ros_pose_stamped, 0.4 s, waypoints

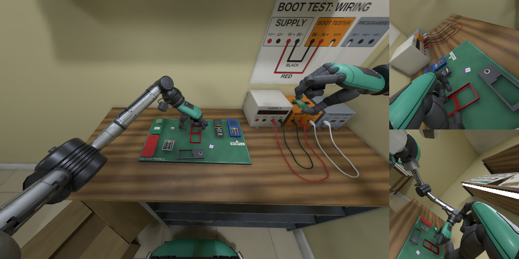R 427 -253 266, 14 63 -76, 4 77 64, 26, tips 16 17 113, 17 73 107, 6 43 73, -10 40 65, -21 39 59. L 559 8 38, -8 0 -100, 6 100 0, 30, tips 16 -16 107, 16 -78 108, 6 -44 74, -9 -39 64, -21 -39 58. Base. Head 0 36. Camera 162 0 453, 70 0 -72, 0 -100 0
right_pose: {position: {x: 0.4269, y: -0.2529, z: 0.2660}, orientation: {x: 0.043, y: 0.938, z: 0.338, w: 0.061}}
right_gripper: {position: 0.0257}
right_thumb: {thumb_x: 0.0158, thumb_y: 0.0174, thumb_z: 0.1128}
right_index: {index_x: 0.0169, index_y: 0.0728, index_z: 0.1065}
right_middle: {middle_x: 0.0063, middle_y: 0.0433, middle_z: 0.0735}
right_ring: {ring_x: -0.0100, ring_y: 0.0404, ring_z: 0.0649}
right_little: {little_x: -0.0212, little_y: 0.0393, little_z: 0.0586}
left_pose: {position: {x: 0.5590, y: 0.0084, z: 0.0381}, orientation: {x: -0.028, y: -0.999, z: 0.000, w: 0.040}}
left_gripper: {position: 0.0300}
left_thumb: {thumb_x: 0.0164, thumb_y: -0.0161, thumb_z: 0.1069}
left_index: {index_x: 0.0162, index_y: -0.0783, index_z: 0.1076}
left_middle: {middle_x: 0.0060, middle_y: -0.0437, middle_z: 0.0740}
left_ring: {ring_x: -0.0095, ring_y: -0.0394, ring_z: 0.0642}
left_little: {little_x: -0.0212, little_y: -0.0386, little_z: 0.0582}
base: {forward: 0.0000, left: 0.0000, turn_left: 0.000}
head: {pan: 0.000, tilt: 0.627}

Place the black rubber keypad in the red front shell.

right_pose: {position: {x: 0.4387, y: -0.2007, z: 0.2986}, orientation: {x: 0.069, y: 0.842, z: 0.534, w: -0.022}}
right_gripper: {position: 0.0285}
right_thumb: {thumb_x: 0.0159, thumb_y: 0.0166, thumb_z: 0.1067}
right_index: {index_x: 0.0159, index_y: 0.0768, index_z: 0.1075}
right_middle: {middle_x: 0.0063, middle_y: 0.0433, middle_z: 0.0745}
right_ring: {ring_x: -0.0100, ring_y: 0.0408, ring_z: 0.0660}
right_little: {little_x: -0.0210, little_y: 0.0384, little_z: 0.0596}
left_pose: {position: {x: 0.5224, y: 0.0584, z: 0.0501}, orientation: {x: -0.041, y: -0.998, z: 0.001, w: -0.050}}
left_gripper: {position: 0.0302}
left_thumb: {thumb_x: 0.0163, thumb_y: -0.0160, thumb_z: 0.1068}
left_index: {index_x: 0.0163, index_y: -0.0776, index_z: 0.1077}
left_middle: {middle_x: 0.0060, middle_y: -0.0437, middle_z: 0.0742}
left_ring: {ring_x: -0.0095, ring_y: -0.0405, ring_z: 0.0658}
left_little: {little_x: -0.0209, little_y: -0.0386, little_z: 0.0595}
